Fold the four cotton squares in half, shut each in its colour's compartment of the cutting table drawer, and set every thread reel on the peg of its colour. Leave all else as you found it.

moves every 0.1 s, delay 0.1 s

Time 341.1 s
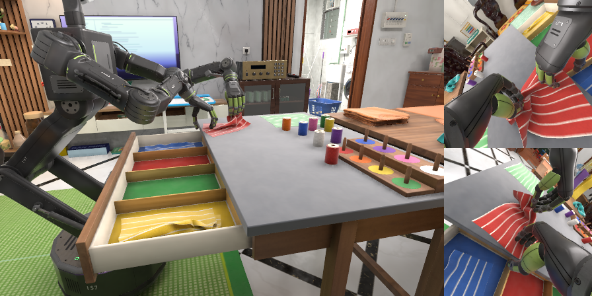C520 R480574521497600499598503518046t515516625i521578626m504577626r488577622l472580609e438538442 L511562530501600500482500598000t516457622i521443625m504445624r487448622l473446609e441527579

hold
Rr500501500
R499502500r500499500
R499503500
R499503499
R499503499
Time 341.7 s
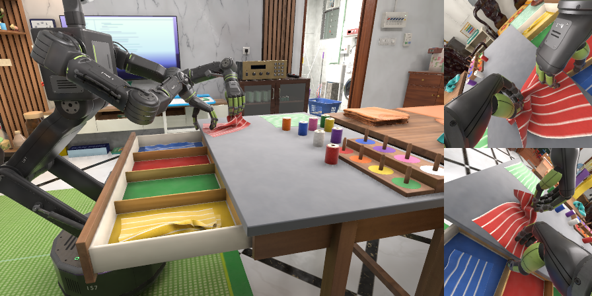C520 R480574521497600500598503518046t515516625i521578626m504577626r487578622l472580609e437538442 L511562530501600500482500598000t516457622i521443625m504445624r487448622l473446609e441527579

R499503500
R498503499m500500499
R496503499
R494503499
R493503499i500498500
R493504499
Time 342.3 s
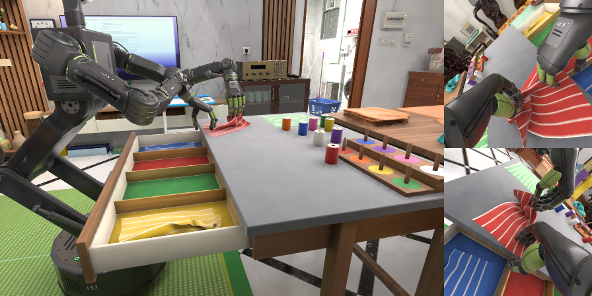C520 R479575520497600500598503518048t515516625i521581626m504577625r487578622l472580609e437539442 L511562530501600500482500598000t516457622i521443625m504445624r487448622l473446609e441527579

R493504499i499495500m500500501
R492503498i499493499
R492504498i499492499
R493504499i500493499m500499500
R492504499i501500500
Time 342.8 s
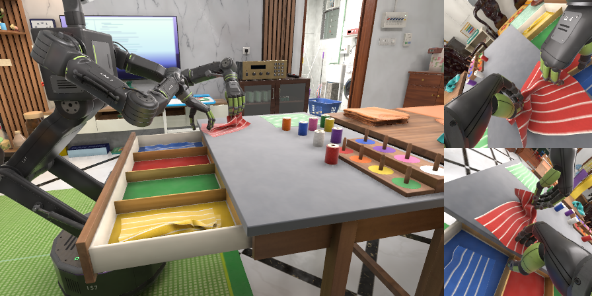C520 R476575520498600500598502518046t515516625i520575625m504580626r487578622l472580609e436539441 L511562530501600500482500598000t516457622i521443625m504445624r487448622l473446609e441527579

R492504499i500502500m500495499
R492504498m500493499
R492503498i500502500
R493503499m500493500
R495503499m500494500
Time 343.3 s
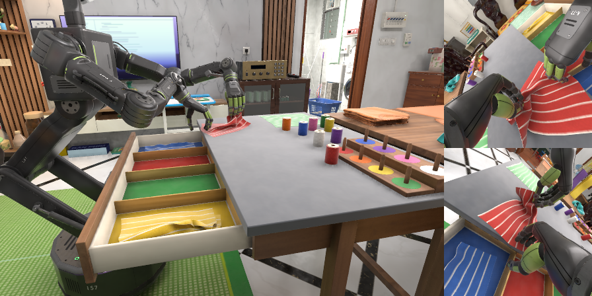C520 R473575519498600500598503518046t515516625i521577625m504578625r487578622l472580609e436540440 L511562530501600500482500598000t516457622i521443625m504445624r487448622l473446609e441527579

R496503499
hold
hold
R497504500 L498501499
L496501499
R495504500 L494502499500500501500
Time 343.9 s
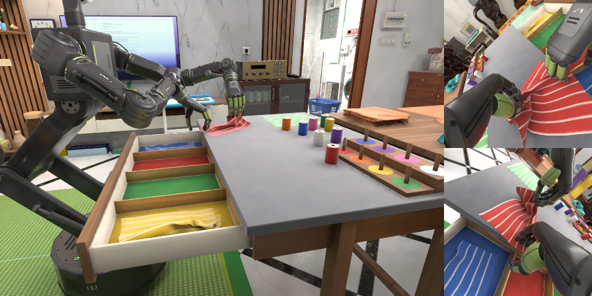C520 R473575519498600500598502518046t515516625i521577625m504577625r487578622l472580609e436540440 L510562530501600500482500598000t516457622i521443625m504445624r487448622l473446609e440528580

R494504499t501502499m500497499r500495500l500496500 L494503498
R494504498500500499500t500501500m500497500r500499500l500499500 L493503497
R494505498501501496500m500498500r500497500l500497500 L492503498
R495506499501501493500t500504500i500498500r500497500l500496500 L494502499
R496506499502500490500t500501500m500499500r501500500l500500499
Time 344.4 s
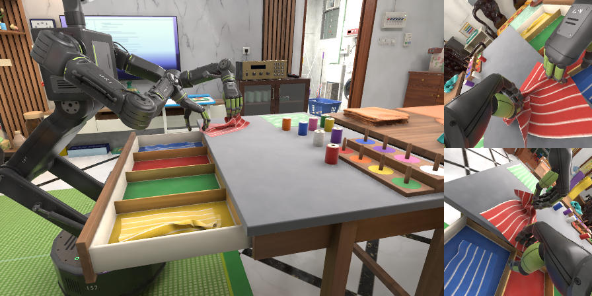C520 R471575519503600501598497517045t515518625i521577625m504578625r487575622l472577610e434542439 L507563529500600500482500598000t516457622i521443625m504445624r487448622l473446609e439530581

R496506499502500489500t500504499m500498500r500497500l500498500
R497506500502500488500t501500500i500498500m500496500r500501500l500502500
R498506500502500488500t500504500m500499500r500497500l500498500
R497506499503500488500t500500501i500498500m500496500r500500499l500499500
R497506499503500488500t500503500i500499500m500499500r500497500l500497500
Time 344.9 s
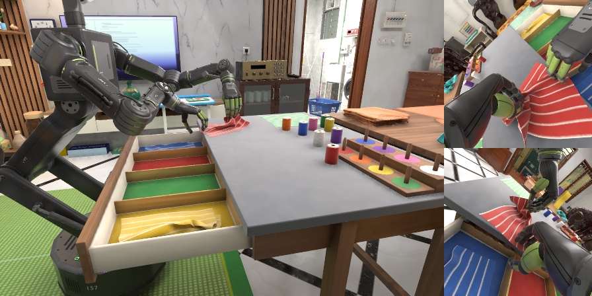C520 R471577519525597504595474517039t515522624i521574625m504576625r487573622l472575609e430546435 L507563529500600500482500598000t516457622i521443625m504445624r487448622l473446609e439530581

R498505500502500488500t500501500i500496500m500495500r500499500e495504496
R499504500502500488500m500495500e496503497
R501504500502500488500t500503500i500496500r500497500l500497500e495505498
R501504500502500488500i500497500m500495500e494506498
R500504500503500488500i500500501m500499500r500496500l500496500e494505498
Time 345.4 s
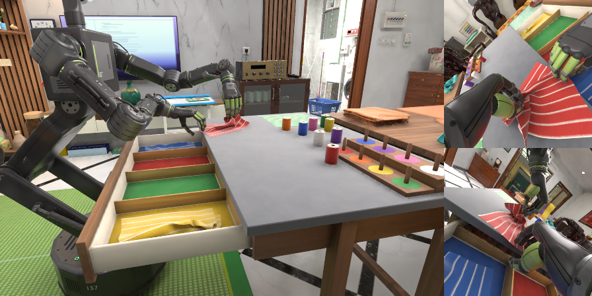C520 R472578519547588508587452516032t515524624i521569625m504572625r487570622l472572609e426549434 L507563529500600500482500598000t516457622i521443625m504445624r487448622l473446609e439530581

R500503500503500488500t500507499i500498500m500498500r500496500l500496500
R501503500502500488500t500504500i500496500m500495500r500496500l500496500
R501502500502500489500t500504500i500495500
R500502500502500491500i500496500m500495500r500498500l501498500
R500502500501500494500i500499500m500499500r500496500l501496500
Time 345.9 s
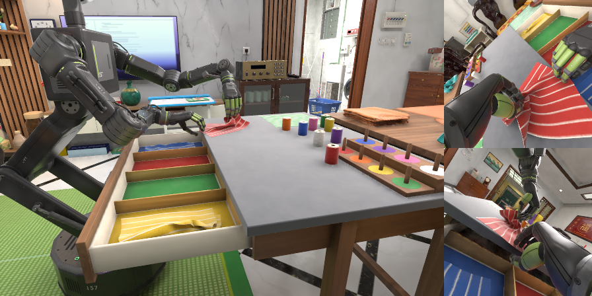C520 R473578519565575512574434513021t516530624i521565625m504566626r487565622l472567609e423552433 L507563529500600500482500598000t516457622i521443625m504445624r487448622l473446609e439530581

R500502500501500496500t500506498i500497499m500498499r500496500l500496500
Rt500502500i500498500r500495500l500496500
R500501500500500499500t500506498i500496499m500498499r500497500l500497500
Rt500508498i500494499m500497500
Rt499498501i500499500m500499501r500504500l500504500
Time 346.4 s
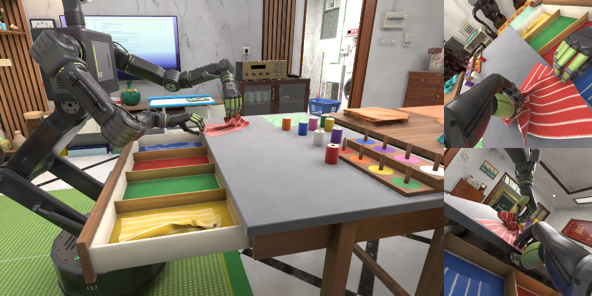C520 R474578519569571513570430513014t516534623i521563625m504564625r487560622l472561609e423553434 L507563529500600500482500598000t516457622i521443625m504445624r487448622l473446609e439530581

Rt500499501i500498500m500501501r500499500l500500499
R500501500t500495501i500499500m501500500r500498500l500498500
R502501500500500501500t501504499i500496499m500498499r500496500l500496500
R503500500499500502500t500500501i500499500m500499500
R503499499499500502500t500505499i500498499m500499499
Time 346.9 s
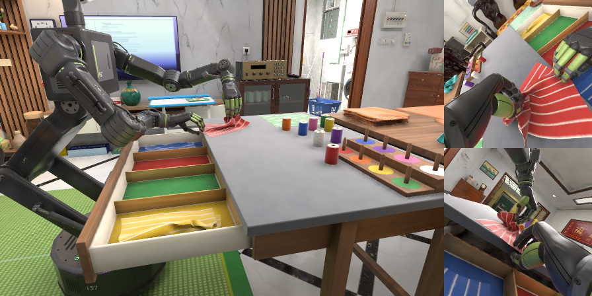C520 R474578519568572512571431513011t516535623i521561625m504562625r487558622l472560609e423552434 L507563529500600500482500598000t516457622i521443625m504445624r487448622l473446609e439530581

R503499499500500503500t499497501i500501501m500501501
R502498500499500504500t500503499i500498500m500499500r500499500l500499500
R501497500499500505500t500500501i500498501m500497501r501500500l500501500
R501497500499500506500t500502501i500495500m500495500r500499500l500499500
R501498500499500507500m500495500e508493500
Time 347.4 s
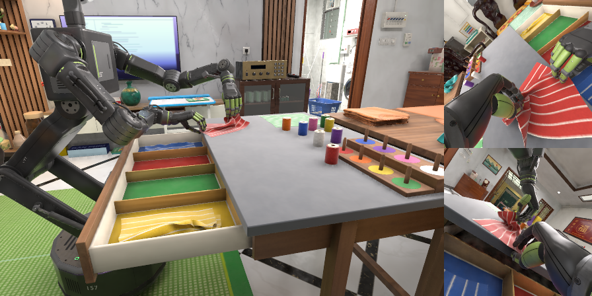C520 R476577519562577511576437514008t515537624i521559626m504561625r488557622l472559609e425550433 L507563529500600500482500598000t516457622i521443625m504445624r487448622l473446609e439530581

R502499500499500507500t500501500m500499500r500496500l500496500e508492501
R501499500499500507500t500508497i500495498m500498499r500495500l500495500
R501498500499500506500t501513496i499493498m500497499
R500499500499500503500t501512496i499493498
Rt501506498i499497499m500498499
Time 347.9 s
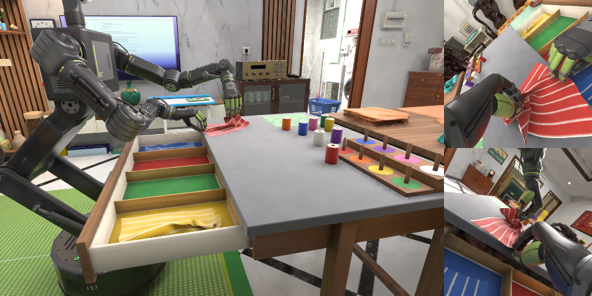C520 R476576519553584510583446515000t515541623i521555625m504557625r488553622l472554609e427548434 L507563529500600500482500598000t516457622i521443625m504445624r487448622l473446609e439530581

R500501500t501504499i500497499r500499500l500499500
Rt501505499
Rm500498500r500499500
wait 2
Ri500496499r500499500l500499500
Rt501506498m500498499
R499500499 L500500499
R499498499r500498499 L501499499
R498496499t501507497i499495498m500498499 L502498499
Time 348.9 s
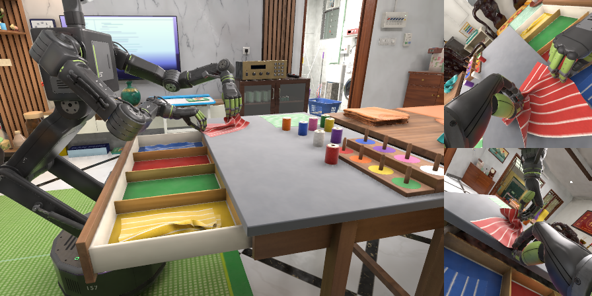C520 R476576519552585509583447515000t515541624i521555625m504556625r487551622l472552609e427548433 L507563529500600500482500598000t516457622i521443625m504445624r487448622l473446609e439530581

R497494500500500501500t501508497 L503497499
R496493500t501509497i499494498m500498500 L504497499
R496492501t501510497 L505497499499501499500
R497491500t502511496i500493497m500497499 L506498500
R497490500 L507497499500500500500
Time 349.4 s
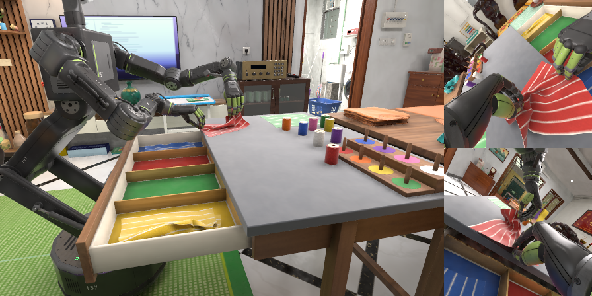C520 R475572519551585509584448515000t514542624i521555626m504555625r487550621l472552609e428547434 L510561528500600499483501599000t516457622i521443625m504445624r487448622l473446609e441527578

R496491500l501499500 L508497498
R496491500 L508497498
R497492501 L507497499
R497494501e505495500 L505497499
R497496500 L503498500m500501500
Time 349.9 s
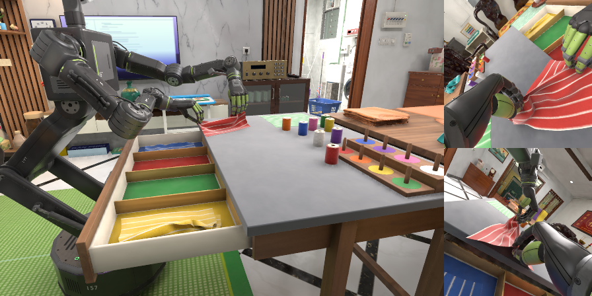C520 R474567519552585509584448515000t515543623i522555625m504555625r487550621l473551609e429546434 L514560528500600500483500598000t516457622i521443625m504445624r487448622l473446609e443521574

R498497499 L502499500
hold
hold
L499501500
hold
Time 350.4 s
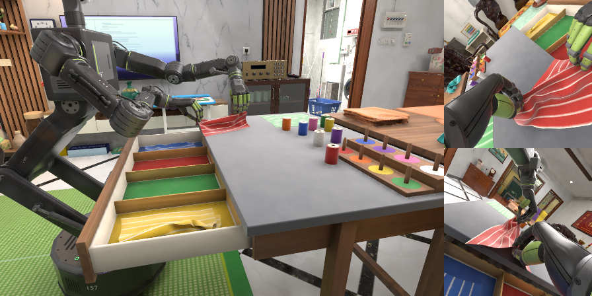C520 R473565519552585509584448515000t515543623i522555625m504555625r487550621l473551609e430545434 L516559528500600500483500598000t516457622i521443625m504444624r487448622l473446609e444520573

hold
hold
R499498500 L499499500
R499496500 L499497500
R498494499500500501500 L498496500
R498492499500500502500 L497495500
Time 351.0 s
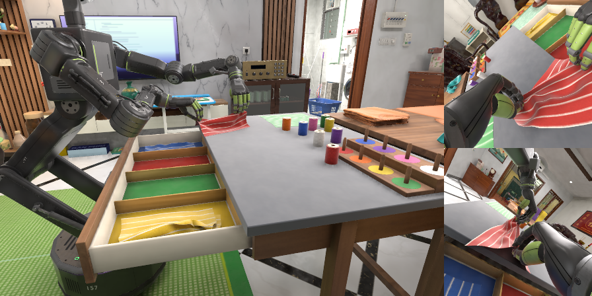C520 R473564519551585509584448515000t515543623i522555625m504555625r487550621l473551609e430545434 L516558528500600500483500599000t516457622i521443625m504444624r487448622l473446609e444520573

R497489499500500502500 L498492499
R495487499499500502500 L499490499
R494486499499500502500 L499490499
R494487500500500502500 L499490500500499500500
R494486500500500502500e507492504 L498489500
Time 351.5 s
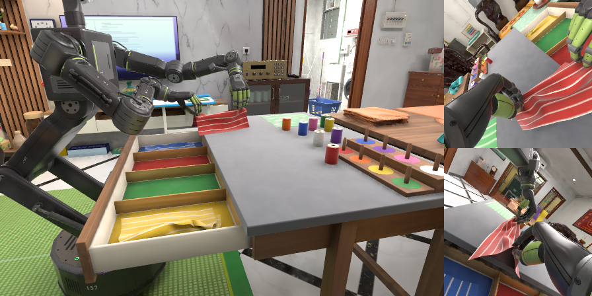C520 R471557518548587509586451516000t515543623i522555625m504555625r487550621l473551609e432543435 L515554527500600500483500598000t516457622i521443625m504444625r487448622l473446609e444518574

R495485500499500503500e508490504 L497489500
R495486501499500503500e508492505 L497488500
R495485501500500502500 L497488500
R495485500500500502500 L497489499
R495485499499500502500 L498489499
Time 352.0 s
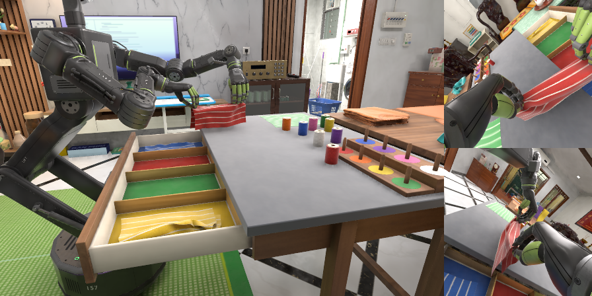C520 R469549519544590509588456516000t515543623i522555625m504555625r487550621l473551609e436539438 L514547527500600500482500598000t516457622i521443625m504444625r487448622l473446609e445516575

R496488498499500502500 L498491499
R497490499500500502500 L497492499
R497492500 L498494499t500493498
R498494499500500501500 L499496499
L499498499
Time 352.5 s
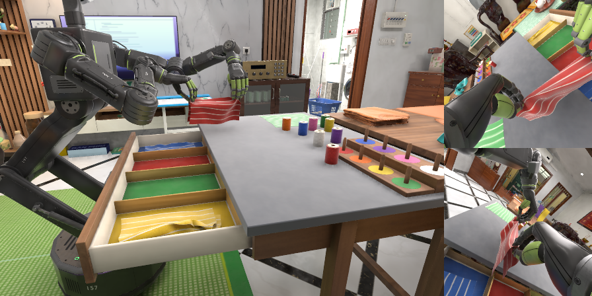C520 R467543518541591508590459516000t515543623i522555625m504554624r487550621l473551609e437537439 L514542527500600500482500598000t516457623i521443625m504444625r487448622l473446609e445515575

Li500507498l500501500
Lm500502499
Lr500501500
Li499507498
hold
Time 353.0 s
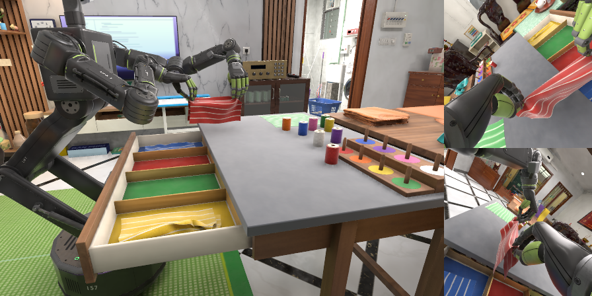C520 R467542518540591508590459516000t515543623i522555625m504554624r487550621l473551609e437537439 L514542526500600500482500598000t516457623i522444625m504445624r487448622l473447609e445514575

Lt500492497
Lm500502500
hold
Ll500501500
Li499507498r500501500
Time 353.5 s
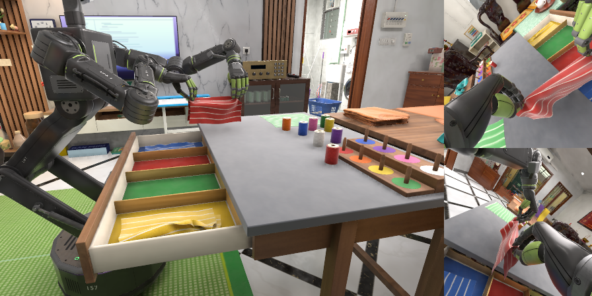C520 R467542518540591508590459516000t515543623i522555625m504554624r487550621l473551609e437537439 L514542526500600500482500598000t516457623i521444625m504446625r487449622l473447609e445514575

Lm500502499
hold
Lt501491497i500508497
hold
hold
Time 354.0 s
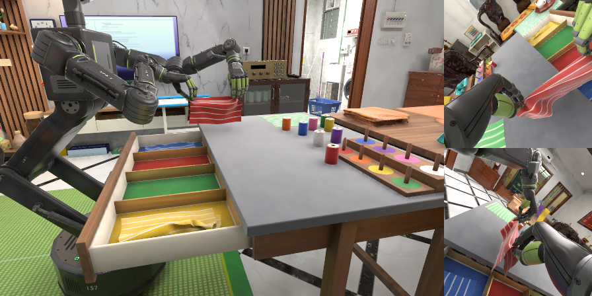C520 R467542518540591508590459516000t515543623i522555625m504554624r487550621l473551609e437537439 L514542526500600500482500598000t516458623i521444625m504446625r487450622l473448609e445514575

hold
hold
hold
hold
hold
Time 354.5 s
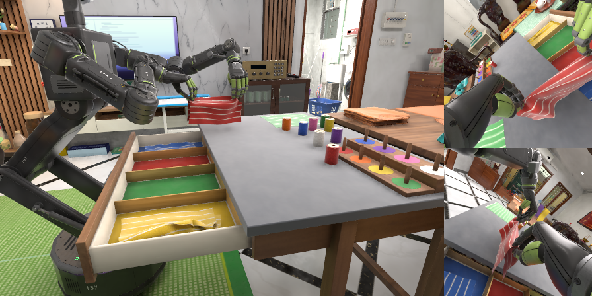C520 R467542518540591508590459516000t515543623i522555625m504554624r487550621l473551609e437537439 L514542526500600500482500598000t516457623i521444625m504446625r487450622l473448609e445514575

hold
hold
hold
hold
B497499500
B486496500
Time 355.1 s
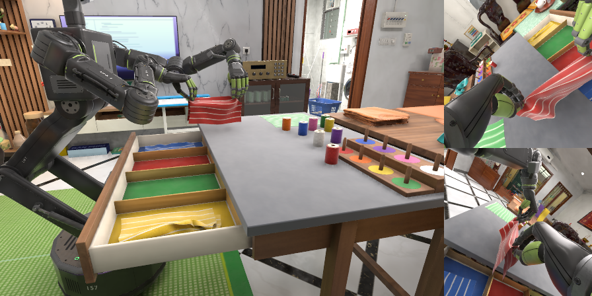C520 R467542518540591508590459516000t515543623i522555625m504554624r487550621l473551609e437537439 L514542526500600500482500598000t516457623i521444625m504446625r487450622l473448609e445514574

B470491500
B458487500
R494498498500500499500 B453486500
B456487500
L502503501500500500500 B466490500
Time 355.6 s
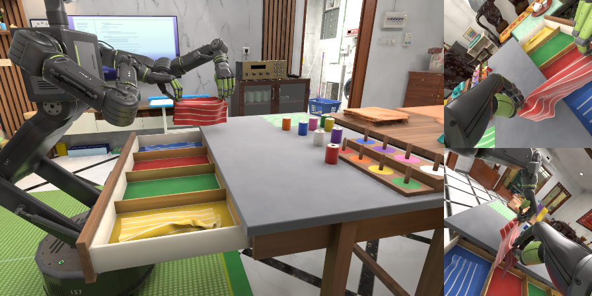C520 R447542511541591508589458516000t515543623i522555625m504554624r487550621l473551609e416537432 L493541520501600500482500598000t516457623i521444625m504446624r487450622l473448609e424515568

B481494500
hold
hold
hold
hold
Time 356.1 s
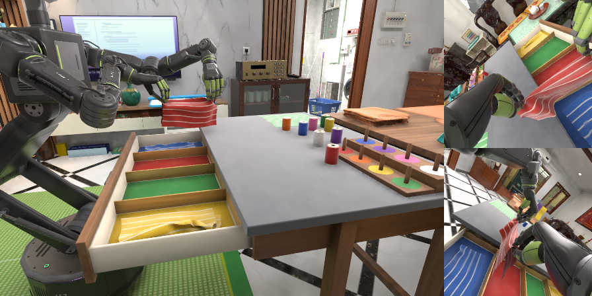C520 R442542509540591507590459516000t515543623i522555625m504554624r487550621l473551609e412536431 L488542518500600500482500598000t516457623i521444625m504447624r487450622l473448609e419514566

hold
hold
Ll500501500
R500501500
hold
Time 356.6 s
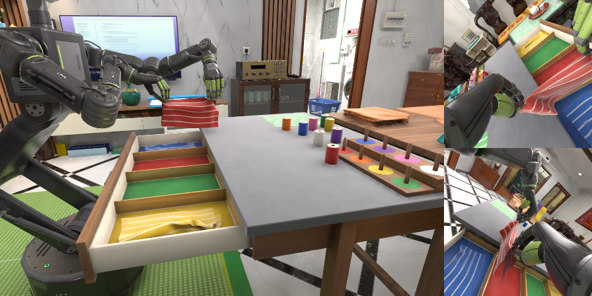C520 R441542509540591508590459516000t515543623i522555625m504554624r487550621l473551609e411537431 L488542518500600500482500598000t516457623i521444625m504447624r487450622l473448609e419515566

hold
hold
hold
hold
hold
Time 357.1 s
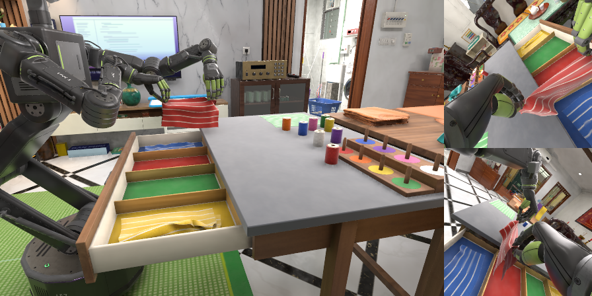C520 R441542509540591508590459516000t515543623i522555625m504554624r487550621l473551609e411537431 L488542518500600500482500598000t516457623i521444625m504447624r487450622l473449609e419515566

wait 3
L498501500
R496501500500499501500 L495501499
R493501500499497502500 L492501499
R489500499498496503500 L488501499
R486500498498495505500 L484502499
R481501498498493506500 L481503499
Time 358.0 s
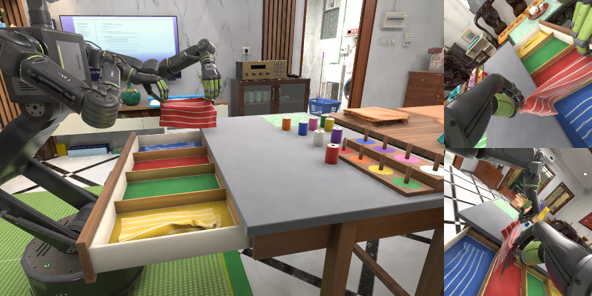C520 R437542509536593508590463521000t515543623i522555625m504554624r487550621l473551609e411537430 L484542517500600500482500598000t516457623i521444625m504447624r487450622l473449609e417520570

R478503498497492507500 L478504499
R477503498497492507500 L477503499
R478503498497491507500 L478503498
R479504499497491508500e501497498 L478503498
R478504500497492508500 L477504499
